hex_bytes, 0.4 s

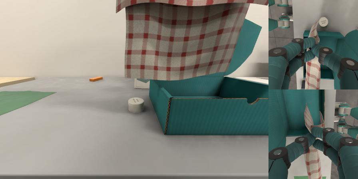R 189 -197 196, 0 100 1, -1 1 -100, 0, tips 0 -5 146, 12 5 147, -12 6 147. L -3 -197 195, -1 100 -1, 0 1 100, 0, tips 0 6 145, 12 -5 147, -12 -3 146. Base. Head 0 19. Camera 152, 0 33 95, 100 0 0

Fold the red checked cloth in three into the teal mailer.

C6C8468757EB80B801FF580080080080080080080080080038E7CF866800800800FF5800800800800800800800800800800800800800800
